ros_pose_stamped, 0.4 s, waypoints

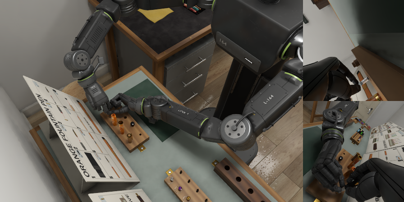R 569 -199 91, -6 -2 -100, 6 100 -2, 6, tips 13 30 104, 20 48 105, 5 48 105, -8 34 48, -18 34 44. L 556 -196 54, 94 -25 -24, 26 97 1, 0, tips 13 -33 104, 14 -45 105, 6 -37 55, -9 -35 49, -18 -35 44. Base. Camera 791 344 917, -37 -45 -81, -78 63 0
right_pose: {position: {x: 0.5687, y: -0.1990, z: 0.0912}, orientation: {x: -0.032, y: -0.999, z: 0.009, w: 0.032}}
right_gripper: {position: 0.0057}
right_thumb: {thumb_x: 0.0126, thumb_y: 0.0299, thumb_z: 0.1040}
right_index: {index_x: 0.0202, index_y: 0.0482, index_z: 0.1054}
right_middle: {middle_x: 0.0048, middle_y: 0.0480, middle_z: 0.1046}
right_ring: {ring_x: -0.0084, ring_y: 0.0344, ring_z: 0.0482}
right_little: {little_x: -0.0178, little_y: 0.0338, little_z: 0.0436}
left_pose: {position: {x: 0.5564, y: -0.1963, z: 0.0540}, orientation: {x: 0.104, y: 0.781, z: -0.078, w: 0.610}}
left_gripper: {position: 0.0000}
left_thumb: {thumb_x: 0.0130, thumb_y: -0.0334, thumb_z: 0.1039}
left_index: {index_x: 0.0138, index_y: -0.0453, index_z: 0.1047}
left_middle: {middle_x: 0.0057, middle_y: -0.0372, middle_z: 0.0547}
left_ring: {ring_x: -0.0086, ring_y: -0.0354, ring_z: 0.0489}
left_little: {little_x: -0.0177, little_y: -0.0345, little_z: 0.0444}
base: {forward: 0.0000, left: 0.0000, turn_left: 0.000}

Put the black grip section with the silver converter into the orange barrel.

right_pose: {position: {x: 0.5693, y: -0.1986, z: 0.0910}, orientation: {x: -0.032, y: -0.999, z: 0.009, w: 0.032}}
right_gripper: {position: 0.0000}
right_thumb: {thumb_x: 0.0136, thumb_y: 0.0419, thumb_z: 0.1000}
right_index: {index_x: 0.0182, index_y: 0.0411, index_z: 0.1033}
right_middle: {middle_x: 0.0048, middle_y: 0.0452, middle_z: 0.1035}
right_ring: {ring_x: -0.0084, ring_y: 0.0354, ring_z: 0.0472}
right_little: {little_x: -0.0180, little_y: 0.0352, little_z: 0.0423}
left_pose: {position: {x: 0.5419, y: -0.1917, z: 0.0571}, orientation: {x: 0.098, y: 0.782, z: -0.078, w: 0.610}}
left_thumb: {thumb_x: 0.0131, thumb_y: -0.0312, thumb_z: 0.1038}
left_index: {index_x: 0.0136, index_y: -0.0475, index_z: 0.1049}
left_middle: {middle_x: 0.0057, middle_y: -0.0371, middle_z: 0.0550}
left_ring: {ring_x: -0.0088, ring_y: -0.0355, ring_z: 0.0495}
left_little: {little_x: -0.0174, little_y: -0.0346, little_z: 0.0444}
